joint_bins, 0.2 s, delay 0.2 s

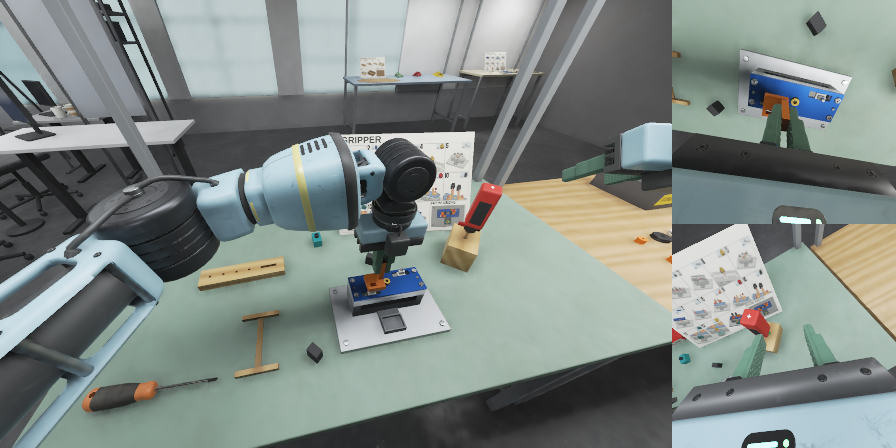R joints 141 79 -90 118 -107 79 -132, 523 -422 313, 71 -11 -70, -15 -99 0, 54. L joints 116 -3 -84 76 90 -96 89, 478 -91 137, 0 0 -100, 18 -98 0, 9. Torso joints 422. Base. Head 0 40. Camera 191 0 489, 76 0 -64, 0 -100 0

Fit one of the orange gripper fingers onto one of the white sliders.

128 128 128 128 128 128 128 125 127 128 127 128 127 129 128 0 128 128 128 128 128 128
